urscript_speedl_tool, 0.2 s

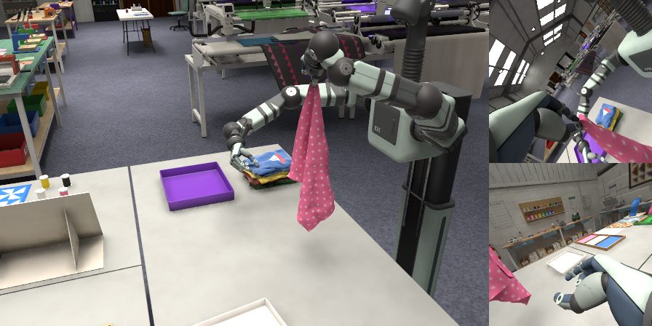R 12 631 1268, 72 42 -55, -61 0 -80, 15, tips 13 20 104, 13 59 106, 5 36 62, -9 33 56. L 184 312 1153, -2 93 38, 6 38 -92, 0, tips 14 -33 104, 15 -44 104, 6 -38 53, -8 -36 47. Base. Camera 893, -1 44 90, 100 3 0

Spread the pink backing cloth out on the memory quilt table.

speedl(in_tool([0.022, 0.001, 0.045, 0.12, 0.11, -0.05]), a=5) # right
rq_move(208) # right
set_thumb([0.000, 0.000, 0.000]) # right
set_index([0.000, 0.000, 0.000]) # right
set_middle([0.000, 0.000, 0.000]) # right
set_ring([0.000, 0.000, 0.000]) # right
speedl(in_tool([0.000, -0.002, 0.001, 0.00, 0.00, 0.00]), a=5) # left
rq_move(255) # left
set_thumb([0.000, 0.000, 0.000]) # left
set_index([0.000, 0.000, 0.000]) # left
set_middle([0.000, 0.000, 0.000]) # left
set_ring([0.000, 0.000, 0.000]) # left
set_base([0.000, 0.000, 0.00])
